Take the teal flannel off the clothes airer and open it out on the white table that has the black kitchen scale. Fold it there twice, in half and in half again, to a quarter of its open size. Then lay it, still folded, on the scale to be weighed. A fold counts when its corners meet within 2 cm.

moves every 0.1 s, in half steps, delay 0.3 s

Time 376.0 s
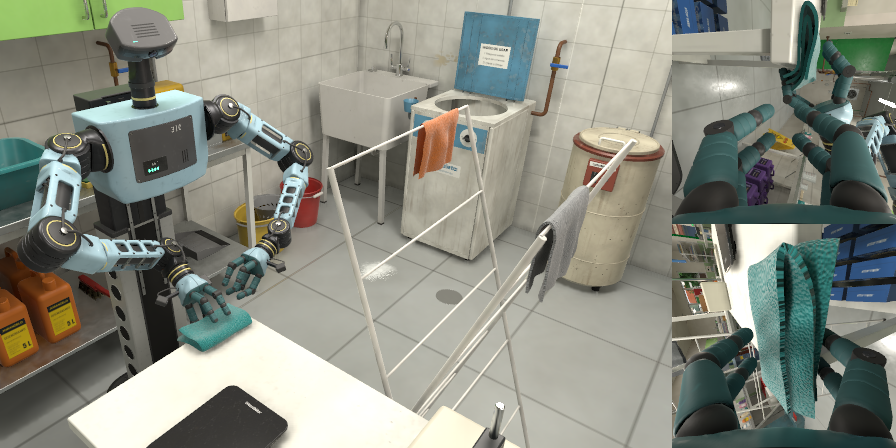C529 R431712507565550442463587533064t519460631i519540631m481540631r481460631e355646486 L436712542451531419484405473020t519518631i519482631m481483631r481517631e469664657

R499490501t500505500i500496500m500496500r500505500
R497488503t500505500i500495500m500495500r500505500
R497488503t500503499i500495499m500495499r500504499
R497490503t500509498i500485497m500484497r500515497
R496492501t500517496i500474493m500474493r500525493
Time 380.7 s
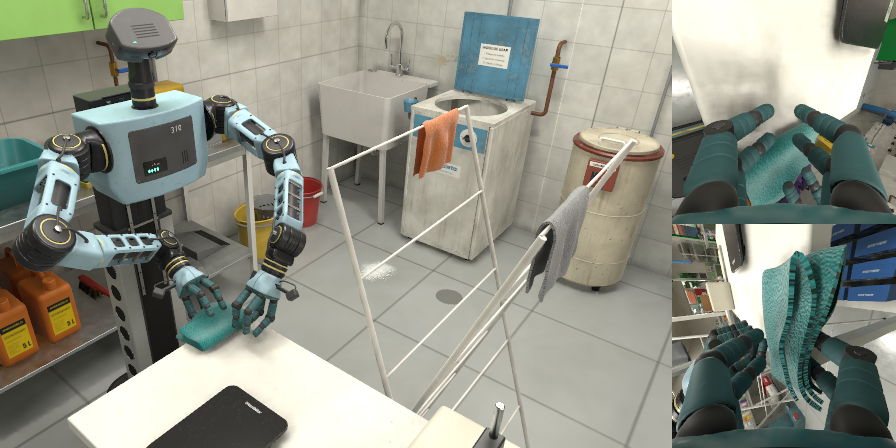C529 R429706508565550442463587533041t518471631i519528631m481528631r481471632e354644485 L452705495459576450452435441020t519518631i519482631m481482631r481518631e463637594

L498500504
hold
hold
hold
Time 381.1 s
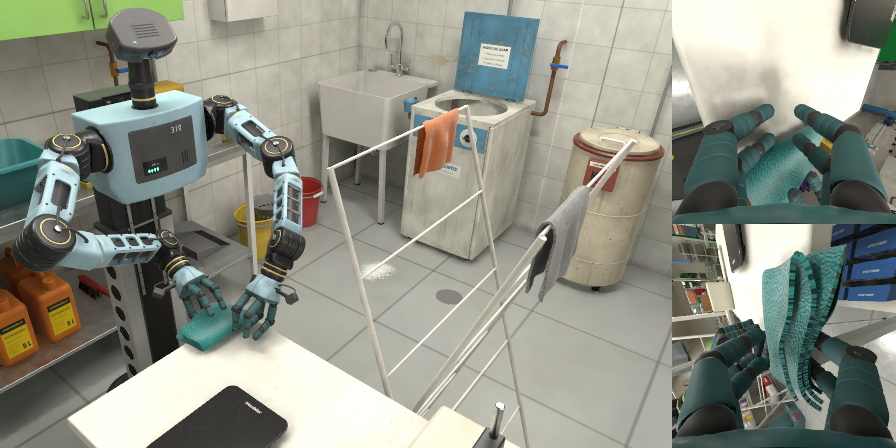C529 R429706508565550442463587533041t518471631i519528631m481528631r481471632e354644485 L452707494460577450452436440020t519518631i519482631m481482631r481518631e463638594

hold
hold
L500498506
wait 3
R500498503
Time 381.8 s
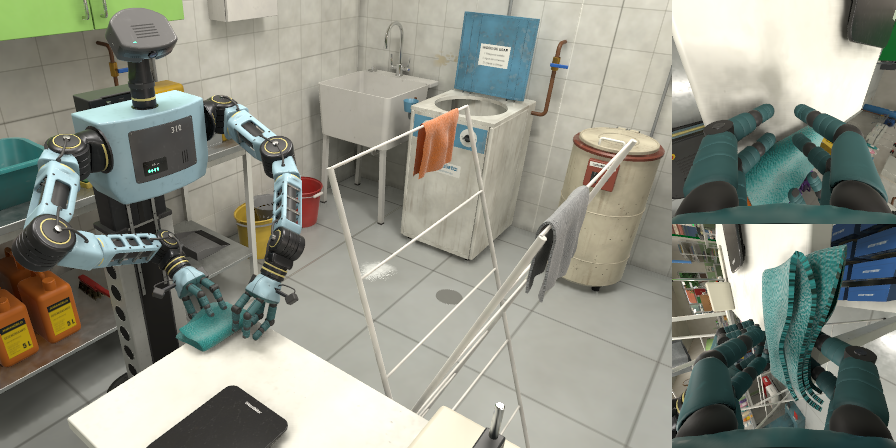C529 R429706508565550442463587533041t518471631i519528631m481528631r481471632e354644485 L452707495460577450452436440020t519518631i519482631m481482631r481518631e463638594

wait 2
L496498504500494500500
L494496505500488500500
L490496507500482500500
L491496508499482501500
L488496508
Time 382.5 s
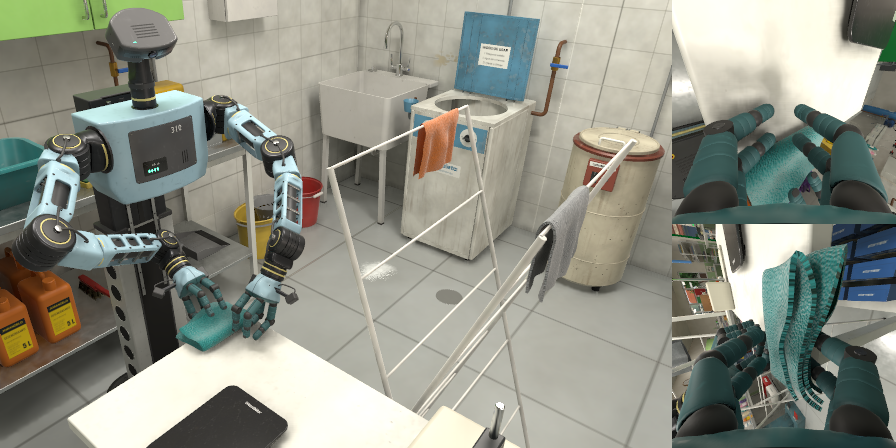C529 R429706508565550442463587533041t518471631i519528631m481528631r481471632e354644485 L451707495461577450453436439020t519518631i519482631m481482631r481518631e463638594

L491494508
L493494507e501486501
L494494508e501486499
L494492508e501486499
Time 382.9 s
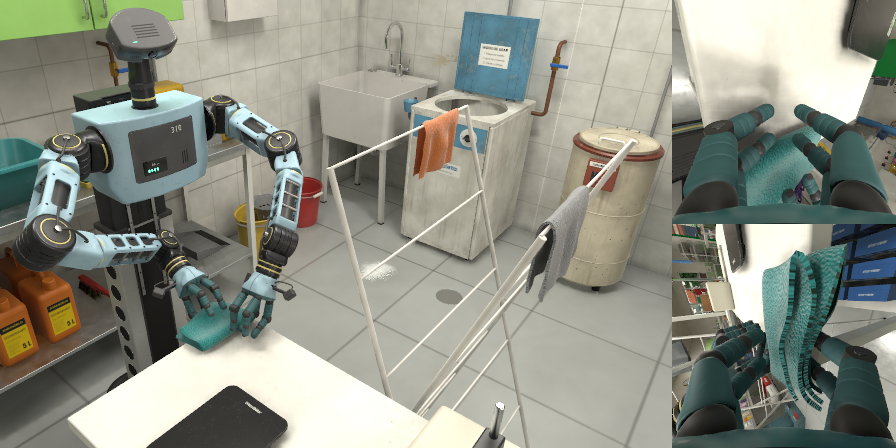C529 R429706508565550442463587533041t518471631i519528631m481528631r481471632e354644485 L450707495465576446459435436020t519518631i519482631m481482631r481518631e466635596

Le501494501
L497494506
hold
hold
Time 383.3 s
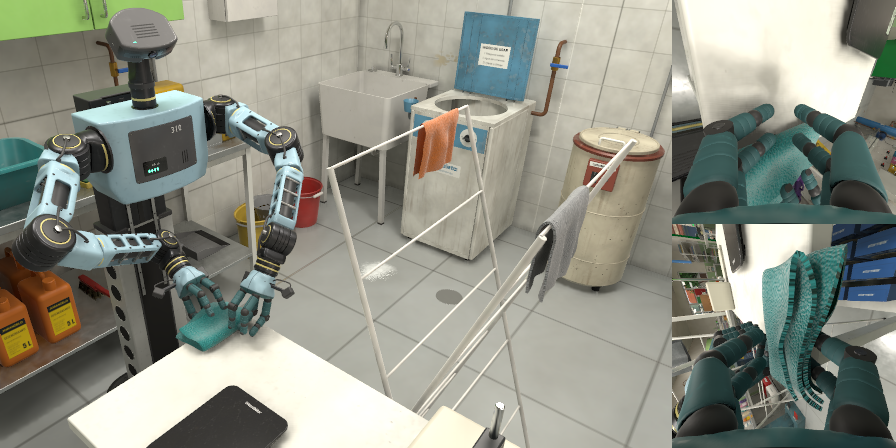C529 R429706508565550442463587533041t518471631i519528631m481528631r481471632e354644485 L449706496465576446459435436020t519518631i519482631m481482631r481518631e466633596

L497498503
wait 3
L498496504
hold
L497492506
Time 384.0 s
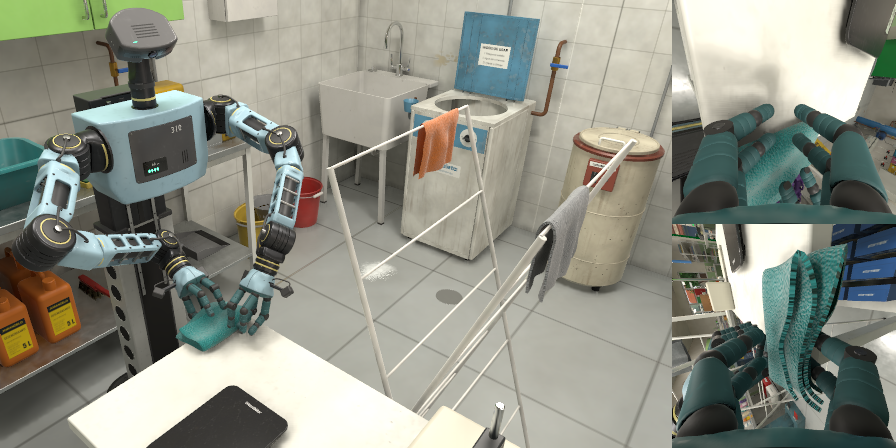C529 R429706508565550442463587533041t518471631i519528631m481528631r481471632e354644485 L449705496465576446459435436020t519518631i519482631m481482631r481518631e467632596

L495490507
L495490507
L494490508
L494492508
L494490508
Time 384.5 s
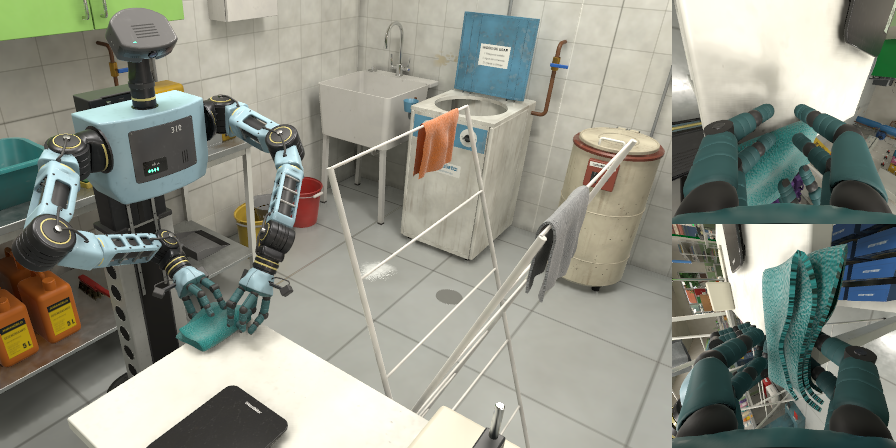C529 R429706508565550442463587533041t518471631i519528631m481528631r481471632e354644485 L448705497465576446459435436020t519518631i519482631m481482631r481518631e467631597

L491492508
L491492508
L490494510
L491496508
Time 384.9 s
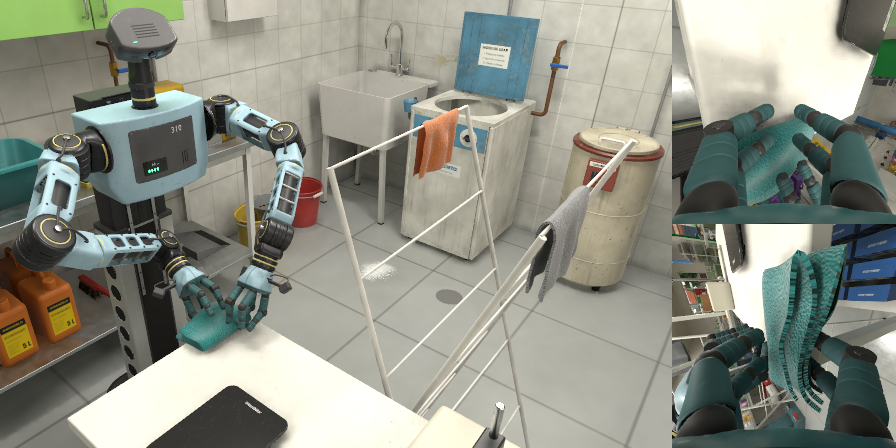C529 R429706508565550442463587533041t518471631i519528631m481528631r481471632e354644485 L447703498465576446459435436020t519518631i519482631m481482631r481518631e468629598

L491498508
L491500508
L494500508
L495500507
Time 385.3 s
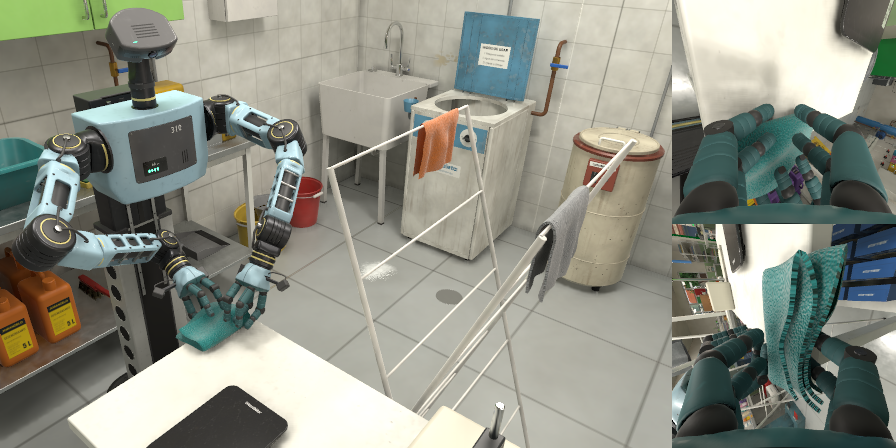C529 R429706508565550442463587533041t518471631i519528631m481528631r481471632e354644485 L446703499465576446459435436020t519518631i519482631m481482631r481518631e469628598

hold
hold
hold
R498500504497500497500
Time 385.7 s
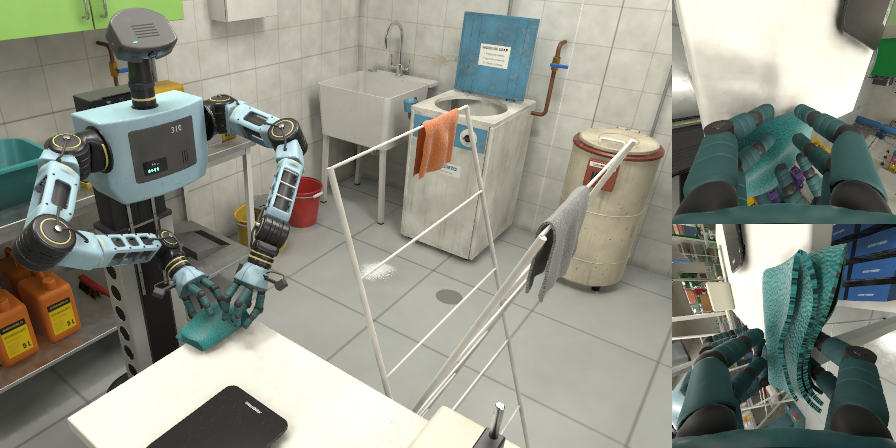C529 R429706508565550442463587533041t518471631i519528631m481528631r481471632e354644485 L445703499465576446459435436020t519518631i519482631m481482631r481518631e469627598

R497502506496500496500
R497506506492500491500
R494508505490500490500
R495508507489500488500
R494508505488500487500 L498498504
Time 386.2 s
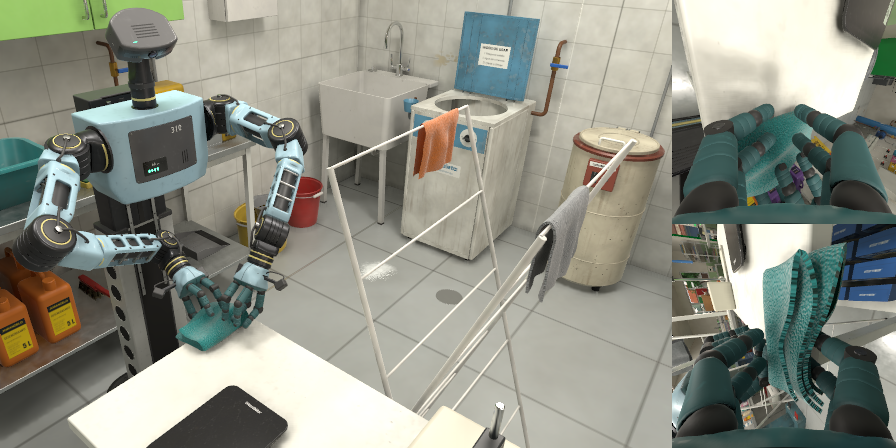C529 R429707508565548442464587532041t518472631i519528631m481528631r481471632e354644485 L445703499465576446459435436020t519518631i519482631m481482631r481518631e469627598

R495508507491500487500 L495498507
R495506507491500487500 L494498508
R497504506e495520507 L493498510
R497502503496500496500e491516505 L494498511
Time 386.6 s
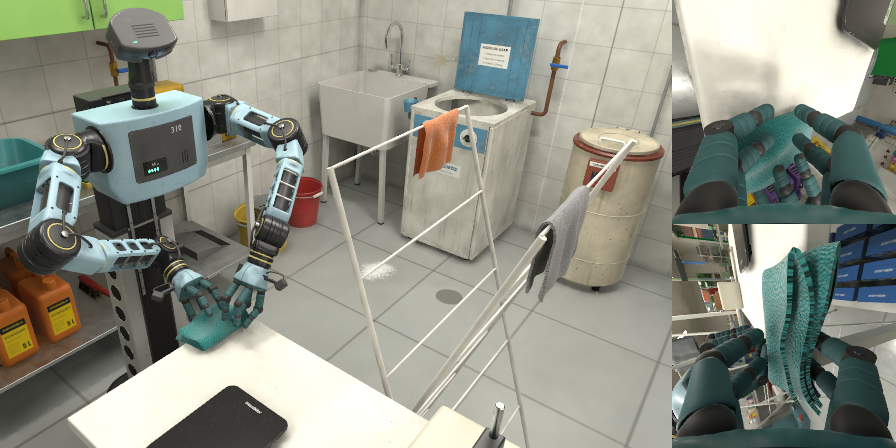C529 R428708509568540439470592526041t518472631i519528631m481528631r481471632e355648487 L445703500465576446459435436020t519518631i519482631m481482631r481518631e469627599

Re489512502 L493498510
L494498508
hold
R500500503
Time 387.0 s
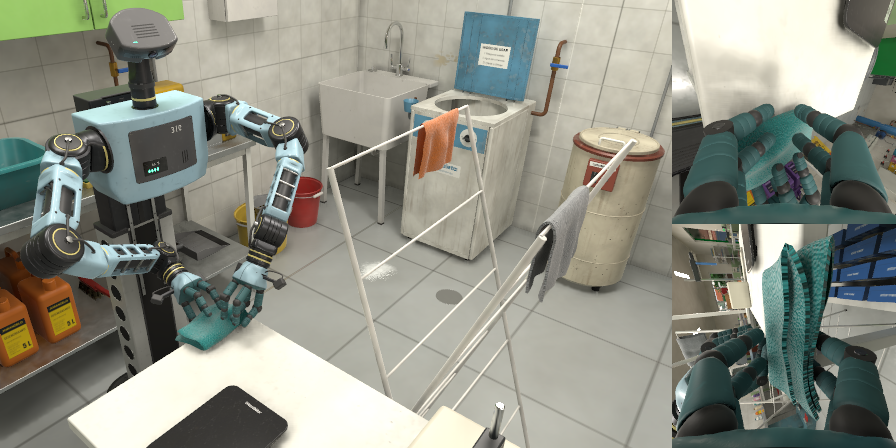C529 R428709509570535438475594523041t518472631i519528631m481528631r481471632e355651488 L444703501465576446459435436020t519518631i519482631m481482631r481518631e470626599

L498498504
hold
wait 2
L498500504
L498502504
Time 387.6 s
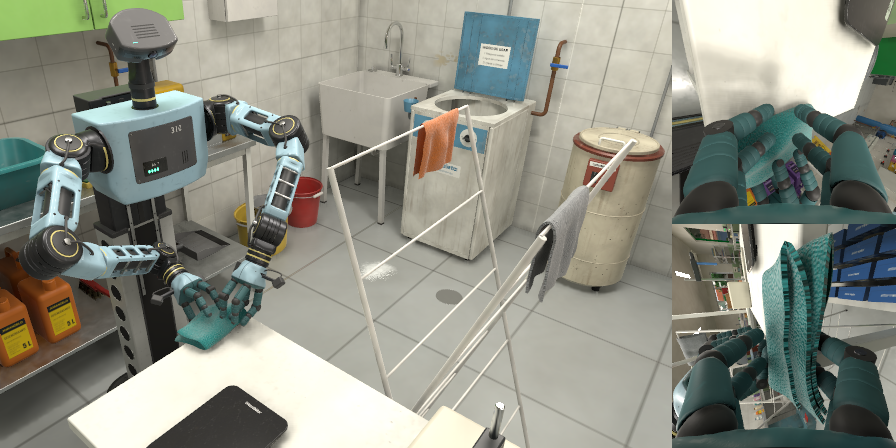C529 R428709509570534438475594523041t518472631i519528631m481528631r481471632e354652488 L443703501465576446459435436020t519518631i519482631m481482631r481518631e470626599

L498504504
L496506504
R499498501501500501500 L496506504
R499498501503500503500t500501500i500499500m500499500r500502500 L496506504
R501500501505500506500t500505499i500493499m500493499r500508498
R500500503507500507500t500504500i500496500m500496500r500504500 Lm500499500
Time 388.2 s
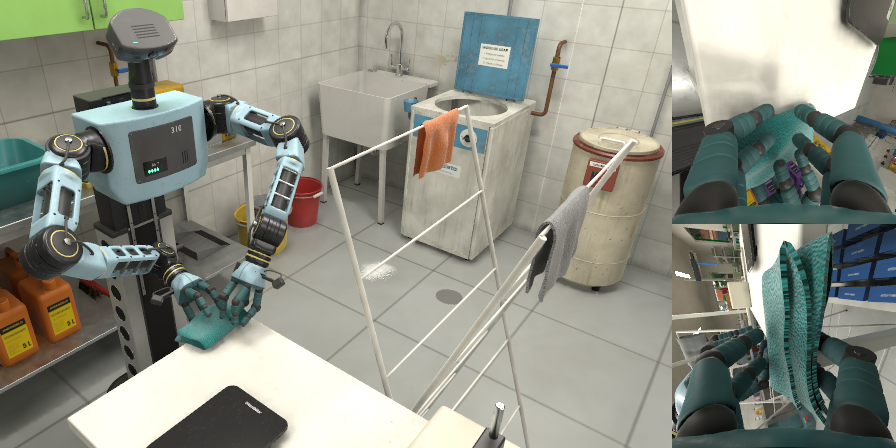C529 R428709509570534438475594523041t518472631i519528631m481528631r481471632e354651488 L443704502465576446459435436020t519518631i519482631m481483631r481518631e470626599

R500502503507500507500t500507498i500490498m500490498r500511497
R498502504504500507500t500503500i500497500m500497500r500503500
R496502504500500503500t500506499i500491498m500490498r500509498
R494504505497500497500t500503501i500498501m500498501r500501501
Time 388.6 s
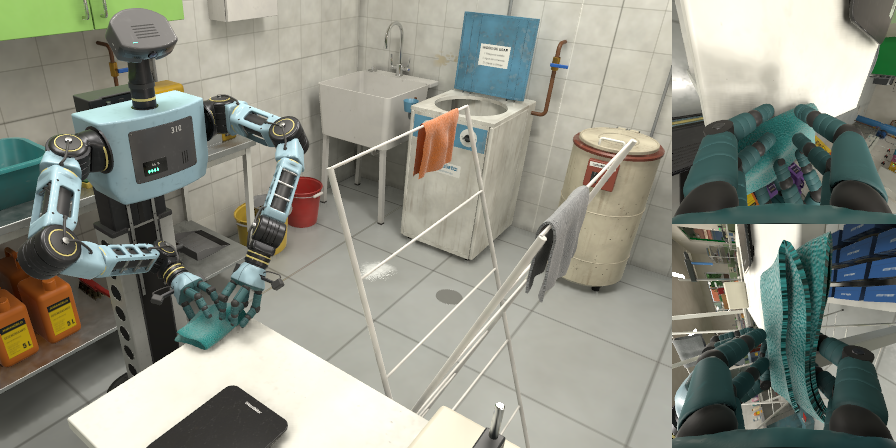C529 R428709509569538439472593526033t518475631i519525631m481525631r481476631e354651488 L443704502465576446459435436020t519518631i519482631m481483631r481518631e470626599

R493504507492500491500t500503499i500495499m500494499r500505499
R491504508489500488500t500511496i500484494m500484494r500517494
R491504511486500485500t500516493i500475489m500475489r500525489e501526513 Lm500498500
R491504511485500484500t500512496i500483493m500482492r500518492e491536517
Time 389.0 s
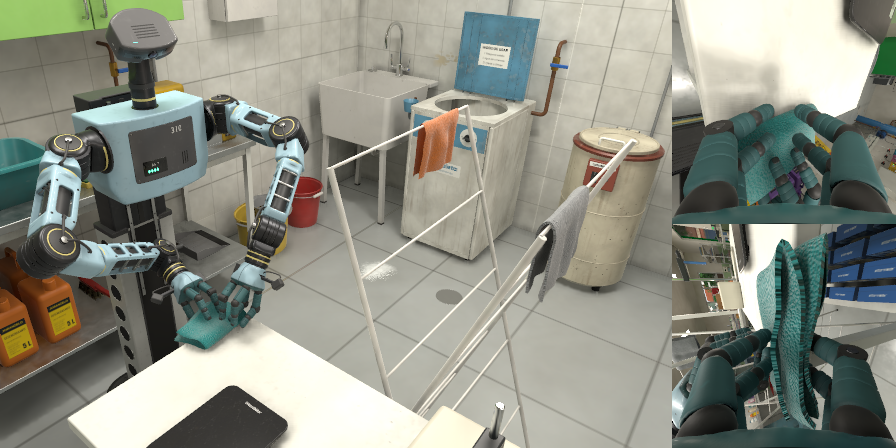C529 R428710509568540439470592527021t518481630i519518630m481518630r481482630e354651487 L443704502465576446459435436020t519518631i519482631m481483631r481518631e470626599

R493504510484500482500t500506499i500492498m500490497r500512496e487538518
R493504507485500484500t500504500i500496500m500495499r500508498e488534517
Rt500502500i500498501m500497500r500506499 Lm500501500
R497500503495500494500i500499501m500498500r500505499
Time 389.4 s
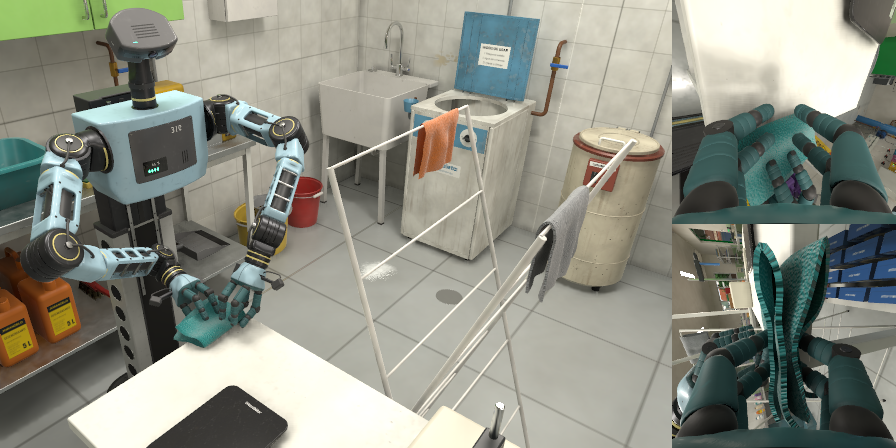C529 R427710510571531437477595520009t518485629i519510628m481512628r481486629e354655489 L443704502465576446459435436020t519518631i519482631m481482631r481518631e470626599

Rt500502500i500500501m500499500r500504499
Rt500501500i500501500m500499500r500503499
Rm500500501
Rr500503499
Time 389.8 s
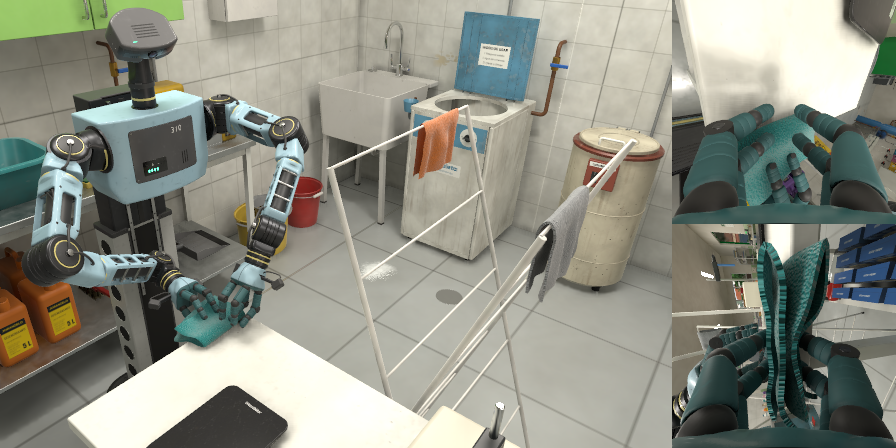C529 R426711511573521435484598514012t518484630i519512630m481513630r481485631e352659492 L443704502465576446459435436020t519518631i519482631m481482631r481518631e470626599

Rt500501500i500501500r500502499
Rm500499500r500502500
hold
Rr500502500
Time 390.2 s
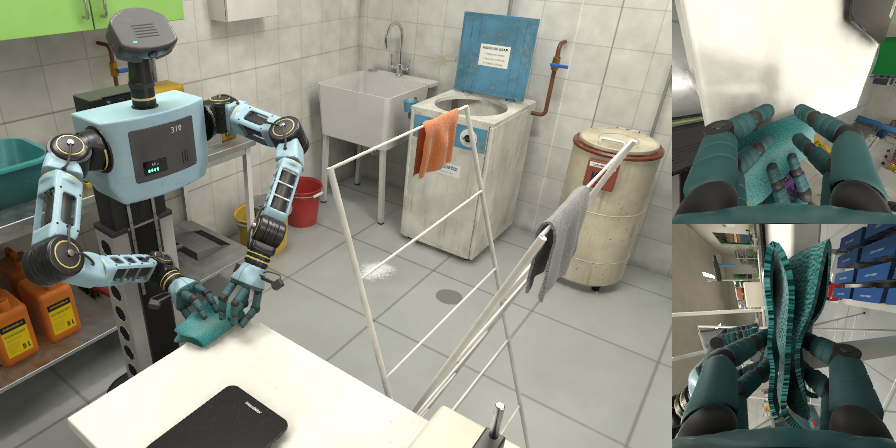C529 R426711511573521435484598514015t518484631i519515630m481515631r481484631e352659492 L443704502465576446459435436020t519518631i519482631m481482631r481518631e470626599

hold
L500496503
R500500503i500499500m500500499 L503492503
L506482503
Rm500499500 L508474503
Ri500499500m500499500r500501499 L512468510
L518468519497500500500
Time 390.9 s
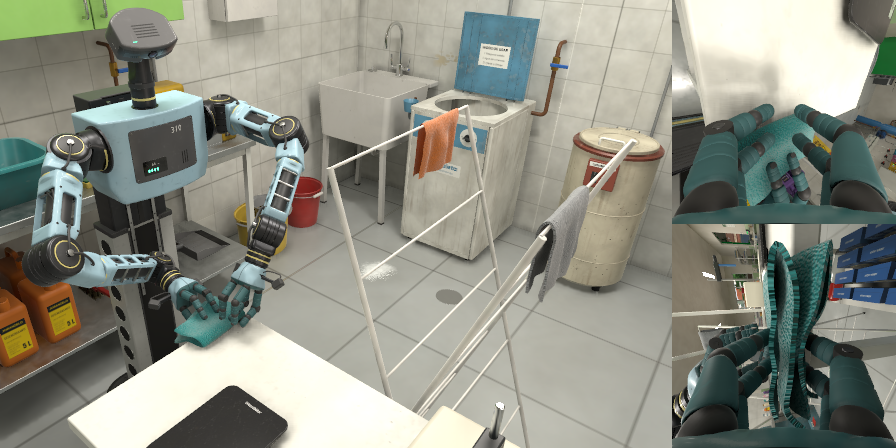C529 R426711511573521435484598514016t518484631i519516631m481516631r481484631e352659492 L443704502465576446459435436020t519518631i519482631m481482631r481518631e470626599

L527468538494502503500
L533472556490504507500
L541476574487504509500
L542480584485504511500
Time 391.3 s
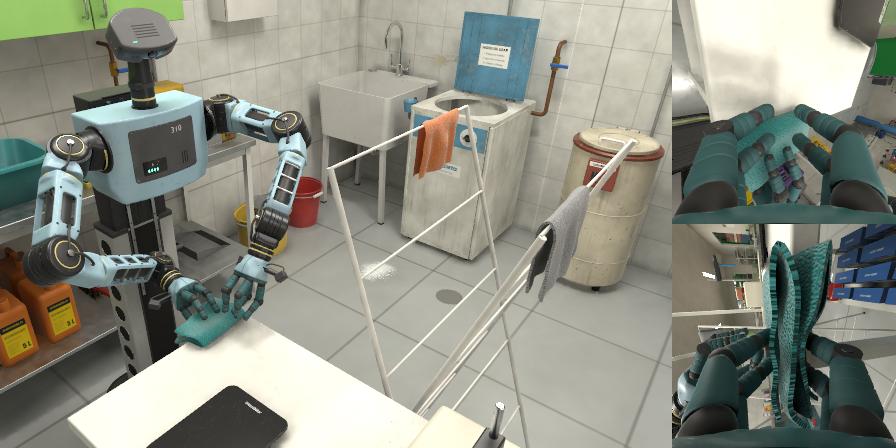C529 R426711511573521435484598514016t518484631i519516631m481516631r481484631e352659492 L445699503465576445459435436020t519518631i519482631m481482631r481518631e471623601

L533486589483502513500
L515494593478502515500
L491508596472498517500
L468520598468496521500
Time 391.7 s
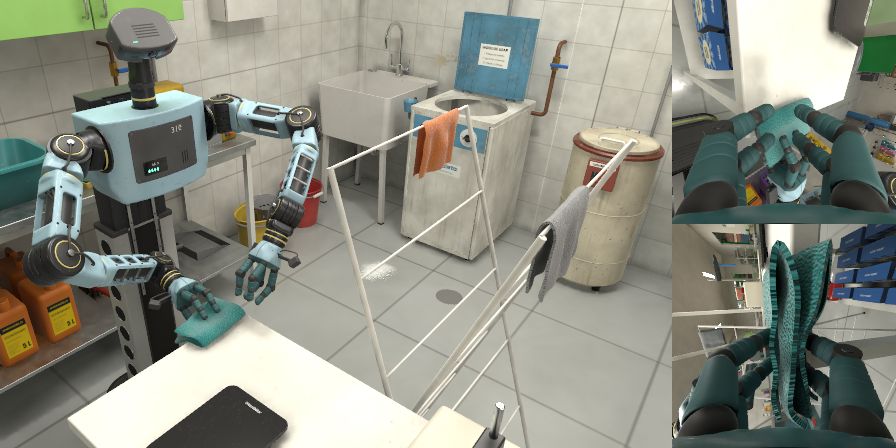C529 R426711511573521435484598514016t518484631i519516631m481516631r481484631e352659492 L452695515461570441461429442020t519518631i519482631m481482631r481518631e479623615

L451530594465492524500
L444536587465492524500
L442542573467490520500
L443546553470490517500
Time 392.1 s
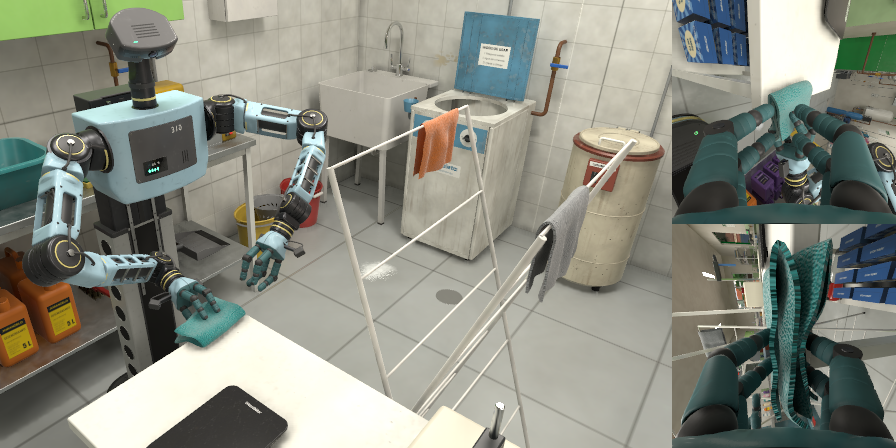C529 R426711511573521435484598514016t518484631i519516631m481516631r481484631e352659492 L450696530455556430469417453020t519518631i519482631m481482631r481518631e484631635

L443548536474490516500
L448548523475490515500
L457542515481492512500
L468532510486492508500
